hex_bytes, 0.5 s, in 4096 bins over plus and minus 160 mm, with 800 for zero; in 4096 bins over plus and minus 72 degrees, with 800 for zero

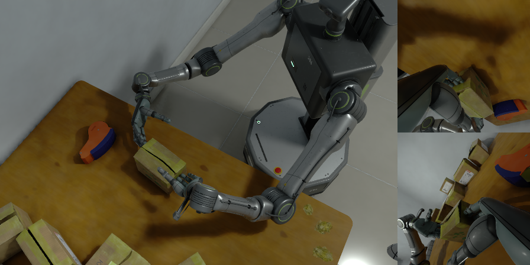R -204 1269 706, 72 2 -70, -68 25 -69, 114, tips 18 -13 147, 25 124 148, 7 125 149, -15 125 145, -33 123 122. L -137 1234 501, -70 24 67, -35 -94 -3, 114, tips 18 13 147, 25 -119 150, 4 -125 149, -15 -125 145, -33 -123 122. Camera 2127, -2 87 48, 100 3 0

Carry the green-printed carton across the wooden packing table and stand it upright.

7FC80C7588008008000008008008008008008007E57FD7F38008008008008008008067D676180080080003E8008008007EE8097FE800800800800800800800800800
